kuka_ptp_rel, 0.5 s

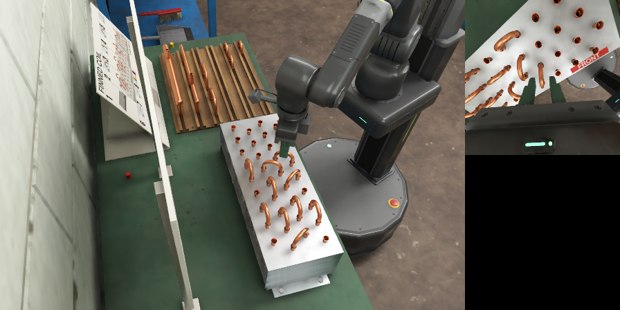R joints -19 35 83 0 62 -110, 558 100 171, 0 0 -100, -78 -63 0, 26. Torso joints 456. Base. Camera 1034 532 926, -37 -50 -78, -81 58 1

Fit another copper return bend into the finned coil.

PTP_REL {A1 9.79, A2 -5.41, A3 6.44, A4 0.44, A5 -0.83, A6 0.73}
